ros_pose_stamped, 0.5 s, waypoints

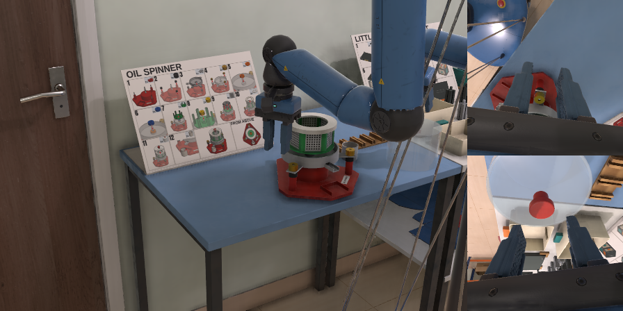R 217 -328 177, 0 -42 -91, 100 0 0, 52. L 337 172 183, 0 0 -100, 99 17 0, 32. Base. Camera -423 1219 749, 59 -69 -42, -76 -65 -1
right_pose: {position: {x: 0.2170, y: -0.3276, z: 0.1768}, orientation: {x: 0.690, y: 0.691, z: -0.153, w: 0.153}}
right_gripper: {position: 0.0521}
left_pose: {position: {x: 0.3368, y: 0.1718, z: 0.1828}, orientation: {x: -0.644, y: -0.765, z: -0.002, w: 0.000}}
left_gripper: {position: 0.0316}
base: {forward: 0.0000, left: 0.0000, turn_left: 0.000}

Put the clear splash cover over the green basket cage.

right_pose: {position: {x: 0.2163, y: -0.3270, z: 0.1361}, orientation: {x: 0.689, y: 0.691, z: -0.153, w: 0.153}}
left_pose: {position: {x: 0.3369, y: 0.1720, z: 0.1827}, orientation: {x: -0.644, y: -0.765, z: -0.002, w: 0.000}}
base: {forward: 0.0001, left: 0.0001, turn_left: 0.000}
